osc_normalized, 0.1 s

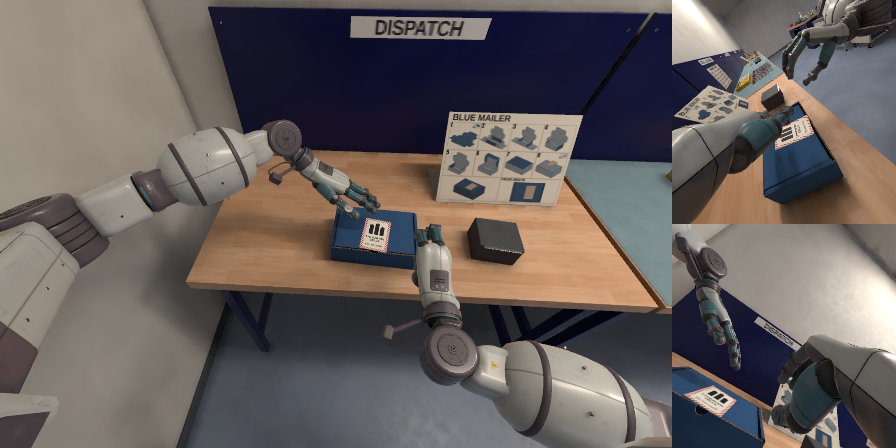R 495 -178 163, 82 -7 -57, 57 -5 82, 37, tips 21 30 153, 30 87 155, 5 87 154. L 637 38 129, -1 -5 -100, 0 100 -5, 34, tips 82 -121 96, 37 -170 127, 6 -180 135. Base. Camera 104 4 695, 65 3 -76, 5 -100 0

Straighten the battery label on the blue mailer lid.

[0.000, 0.000, 0.000, 0.000, 0.000, 0.000, 0.37, 0.000, 0.000, 0.000, 0.000, 0.000, 0.000, 0.000, 0.000, 0.000, 0.000, 0.000, 0.000, 0.000, 0.000, 0.000, 0.43, -0.013, 0.004, 0.009, 0.000, 0.000, 0.000, -0.003, -0.018, -0.026, 0.000, 0.000, 0.000]
